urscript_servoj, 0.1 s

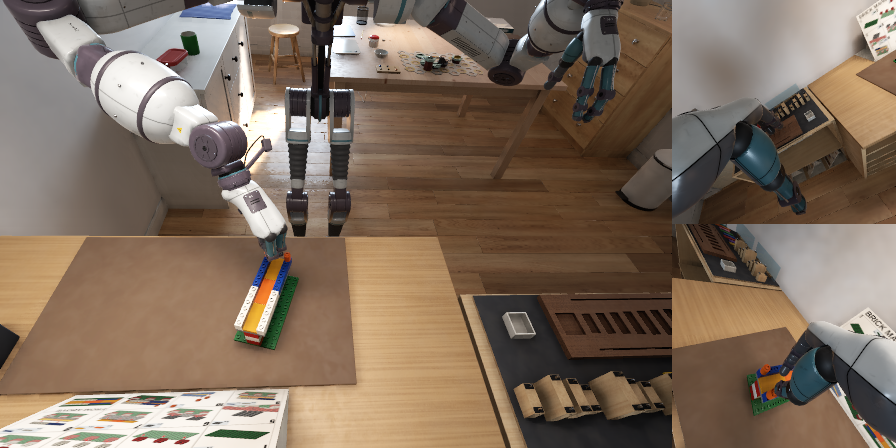R joints 98 52 -103 110 57 -42 38, 681 -136 148, 0 0 -100, 83 56 0, 3, tips 21 41 153, 24 74 155, 9 54 93. L joints 9 60 45 127 71 -100 14, 455 544 412, 0 0 -100, -100 0 0, 119, tips 21 13 152, 30 -130 154, 6 -130 154. Torso joints 531. Base. Camera 1140 -51 748, -66 9 -74, 6 100 6
servoj([1.7170, 0.9078, -1.7987, 1.9173, 0.9906, -0.7357, 0.6636]) # right
rq_move(249) # right
set_thumb([0.021, 0.041, 0.153]) # right
set_index([0.024, 0.074, 0.155]) # right
set_middle([0.009, 0.054, 0.093]) # right
servoj([0.1493, 1.0387, 0.7803, 2.2168, 1.2360, -1.7505, 0.2400]) # left
rq_move(0) # left
set_thumb([0.021, 0.013, 0.152]) # left
set_index([0.030, -0.130, 0.154]) # left
set_middle([0.006, -0.130, 0.154]) # left
set_torso([0.531])
set_base([0.000, 0.000, 0.0000])

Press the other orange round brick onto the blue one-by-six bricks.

servoj([1.7102, 0.9066, -1.7986, 1.9142, 0.9834, -0.7317, 0.6657]) # right
rq_move(250) # right
set_thumb([0.021, 0.042, 0.153]) # right
set_index([0.024, 0.075, 0.154]) # right
